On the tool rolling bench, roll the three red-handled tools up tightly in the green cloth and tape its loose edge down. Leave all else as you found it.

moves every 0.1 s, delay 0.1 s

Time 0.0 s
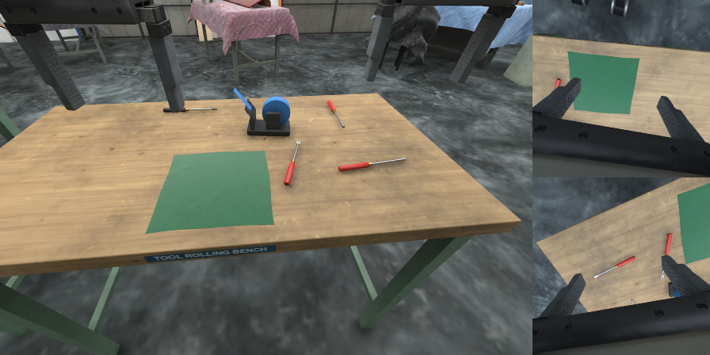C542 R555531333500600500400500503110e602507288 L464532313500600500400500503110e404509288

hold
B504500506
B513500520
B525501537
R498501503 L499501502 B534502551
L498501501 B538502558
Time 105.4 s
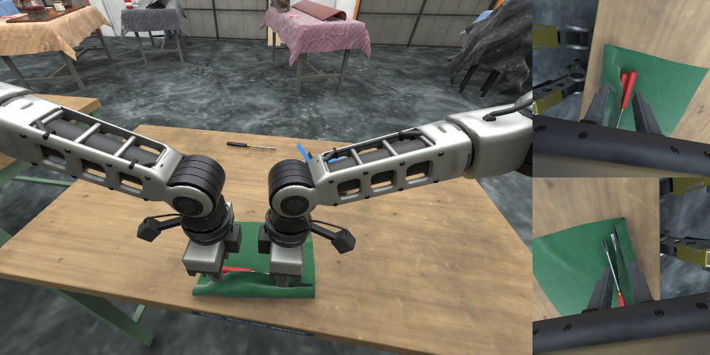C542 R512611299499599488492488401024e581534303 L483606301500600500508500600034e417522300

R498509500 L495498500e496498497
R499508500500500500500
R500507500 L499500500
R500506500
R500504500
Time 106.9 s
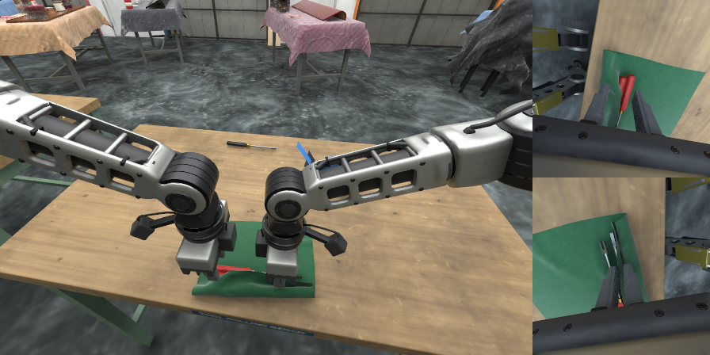C542 R511615299499599486492486401003e580537303 L481606301500600500508500600034e415521299

R500500500500500500497
hold
hold
hold
hold
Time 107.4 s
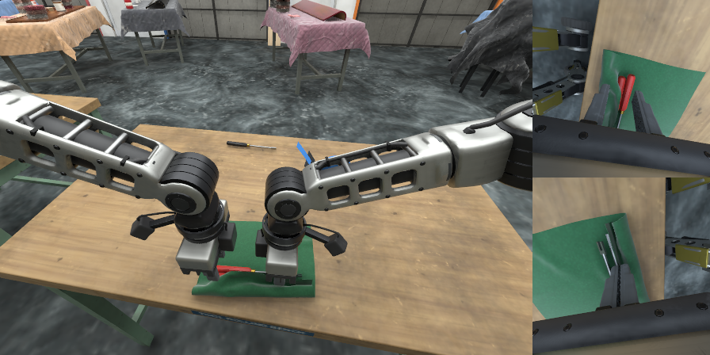C542 R511615299499599486492486401002e580537303 L481606301500600500508500600034e415521299

R500500500500500500505
hold
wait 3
R500497499
R500494498
R499492498
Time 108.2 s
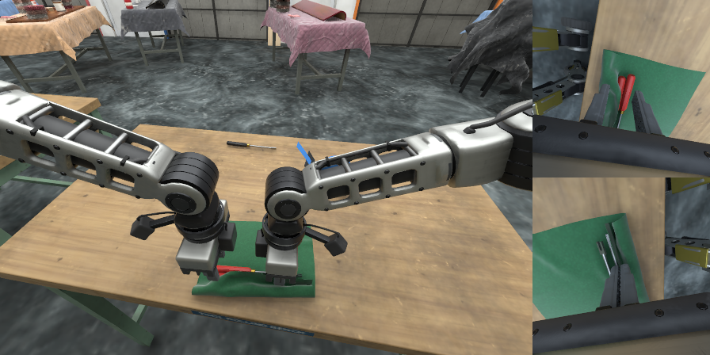C542 R511614298499599486492486401002e580536303 L481606301500600500508500600034e415521299

R499492499
R499493499
R500493498
R500493497
R500494497e499493500
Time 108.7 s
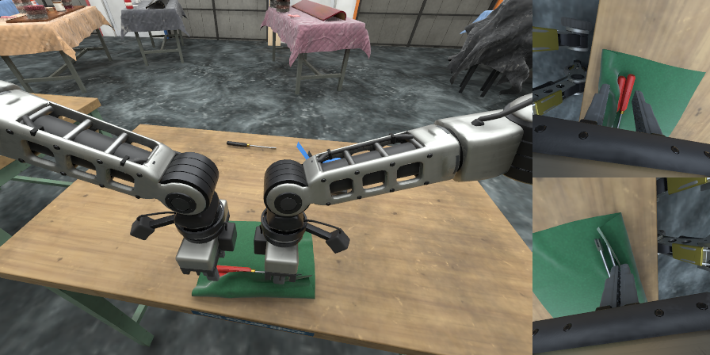C542 R511610297499599486492486401002e581534303 L481606301500600500508500600034e415521299

R500494498
R500494498
R500496498
hold
hold
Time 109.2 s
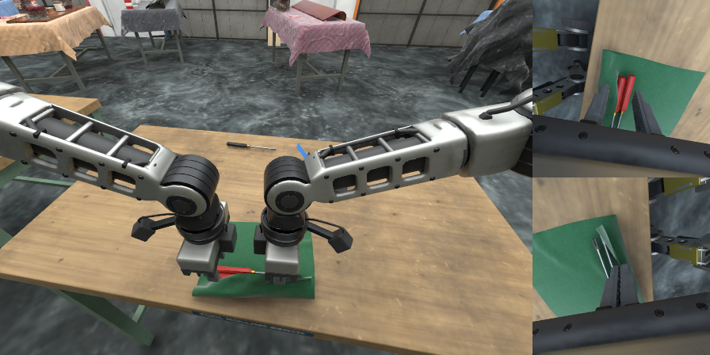C542 R511608296499599486492486401002e581533303 L481607301500600500508500600034e416521300

hold
L503501500498500495495
L507503500497500489500
L509504499497499487500
L509504499497499486495
